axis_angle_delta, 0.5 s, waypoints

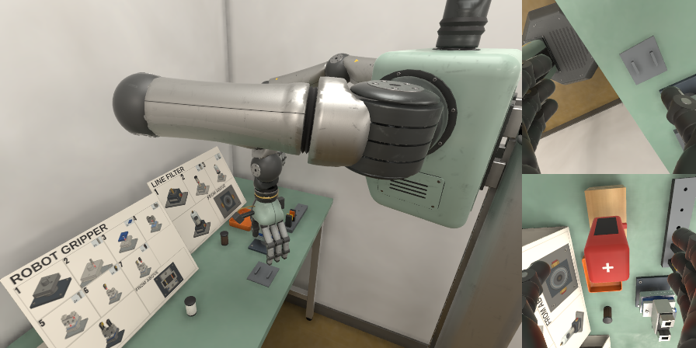R 698 -289 234, 0 0 -100, -97 -26 0, 114, tips 0 -66 146, 23 63 147, 0 66 147, -23 65 147. L 364 126 204, 0 0 -100, 94 -34 0, 99, tips 0 59 145, 23 -58 147, 0 -58 147, -23 -58 147. Base. Camera -39 609 714, 59 -68 -43, -76 -66 0

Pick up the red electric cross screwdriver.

right position: 0.0 0.2 -3.4; rotation: -0.06 -0.95 -0.31 0.1; gripper: 8.3; thumb: 0.0 1.3 0.0; index: 0.0 -1.4 -0.1; middle: 0.0 -2.0 0.0; ring: 0.0 -1.9 0.0
left position: 0.0 0.0 0.0; gripper: 10.0; thumb: 0.0 0.0 0.0; index: 0.0 0.0 0.0; middle: 0.0 0.0 0.0; ring: 0.0 0.0 0.0
base: 0.0 0.0 0.0
